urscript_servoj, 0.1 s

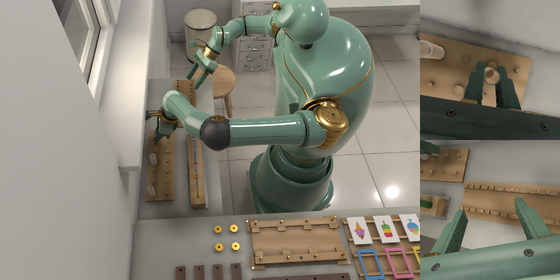R joints 43 54 -32 141 77 -95 -106, 481 -184 876, 57 35 -75, 34 -92 -17, 66. L joints 114 9 -120 84 -124 66 66, 634 33 801, 44 -1 -90, 0 -100 1, 16. Torso joints 202. Base. Camera 483 788 1809, -4 -58 -81, -100 7 0
servoj([0.7555, 0.9393, -0.5532, 2.4641, 1.3469, -1.6648, -1.8437]) # right
rq_move(101) # right
servoj([1.9822, 0.1614, -2.0916, 1.4590, -2.1705, 1.1581, 1.1528]) # left
rq_move(217) # left
set_torso([0.202])
set_base([0.000, 0.000, 0.0000])

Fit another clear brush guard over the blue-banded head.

servoj([2.0575, 0.2281, -2.0935, 1.6252, -2.2103, 1.1996, 1.2284]) # left
rq_move(255) # left
set_base([0.000, 0.000, -0.0002])
